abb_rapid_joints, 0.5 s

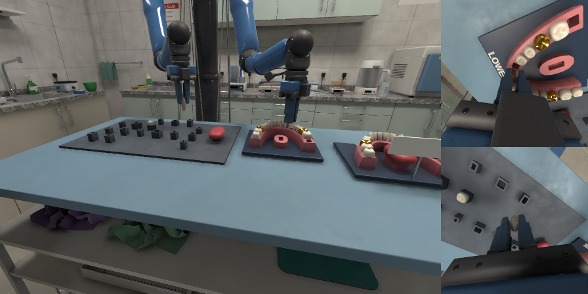R joints -38 21 91 0 -112 -6, 453 72 1019, 0 -1 -100, -68 73 -1, 17. L joints 32 19 86 0 -105 26, 480 463 977, 1 0 -100, 85 -53 0, 13. Torso joints 822. Base. Camera 1182 387 1151, -90 -21 -38, -23 97 0
T_ROB_R: MoveAbsJ [-37.8,20.7,91.0,-0.4,-111.8,-5.5], vmax, fine, tool0;
T_ROB_R: g_MoveTo 17.0;
T_ROB_L: MoveAbsJ [31.8,18.9,86.0,0.0,-104.5,26.2], vmax, fine, tool0;
T_ROB_L: g_MoveTo 12.6;
Set_torso [821.7];
Set_base [0.0,0.0,0.0];

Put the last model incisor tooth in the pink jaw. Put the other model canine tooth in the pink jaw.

T_ROB_R: g_MoveTo 0.0;
T_ROB_L: MoveAbsJ [31.9,18.8,83.6,0.2,-102.5,26.1], vmax, fine, tool0;
T_ROB_L: g_MoveTo 0.0;
Set_base [0.0,0.1,0.0];
